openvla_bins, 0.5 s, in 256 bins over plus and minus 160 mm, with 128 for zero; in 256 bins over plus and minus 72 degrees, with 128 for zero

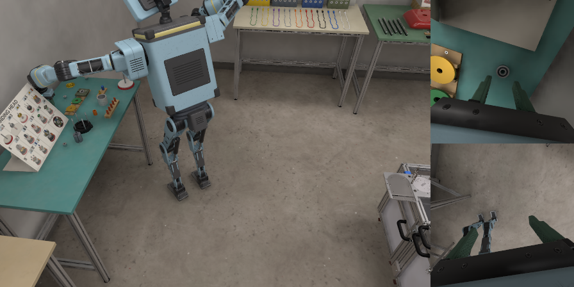R -122 -692 2322, 1 73 69, 84 -38 39, 110. L -1028 -227 2060, 2 72 69, -100 0 2, 46. Base. Camera 2107, -2 -72 -70

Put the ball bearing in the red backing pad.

128 128 128 128 128 128 255 129 149 131 128 127 128 106 128 128 128
